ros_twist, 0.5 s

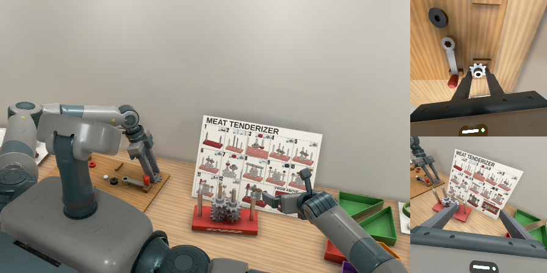R 608 -273 228, 65 53 -55, 63 -78 0, 128. L 678 263 33, 11 -32 -94, 95 31 0, 40. Base. Camera -460 -565 1169, 73 39 -57, 49 -87 2

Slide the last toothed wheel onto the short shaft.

right_twist: {linear: {x: 0.000, y: 0.000, z: 0.000}, angular: {x: 0.00, y: 0.00, z: 0.00}}
right_gripper: {position: 0.128}
left_twist: {linear: {x: 0.000, y: 0.000, z: -0.001}, angular: {x: 0.00, y: 0.00, z: 0.00}}
left_gripper: {position: 0.000}
cmd_vel: {linear: {x: 0.000, y: 0.000}, angular: {z: 0.000}}
